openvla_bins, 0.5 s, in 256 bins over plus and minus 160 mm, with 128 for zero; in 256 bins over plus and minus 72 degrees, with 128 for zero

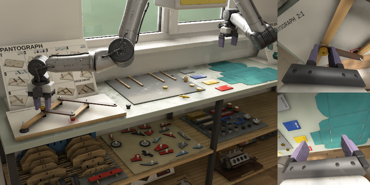R 540 -294 1833, -2 93 38, 87 -17 47, 94. L -395 56 1245, -3 93 36, 99 6 -8, 32. Base. Camera 600, 2 -93 -38

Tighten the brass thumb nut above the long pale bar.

128 128 128 128 128 128 255 128 128 128 130 60 100 0 128 128 128
